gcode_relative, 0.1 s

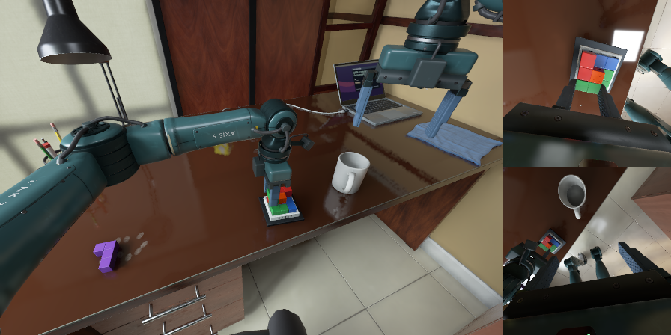R 498 -195 264, -1 0 -100, -19 -98 0, 110. L 500 15 51, 0 0 -100, -95 -33 0, 40. Base. Camera 114 12 443, 78 11 -62, 14 -99 0

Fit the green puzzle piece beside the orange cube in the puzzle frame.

T2 G91 G1 X0.1 Y0.0 Z0.0 A-0.2 B0.5 C0.0 S49.7
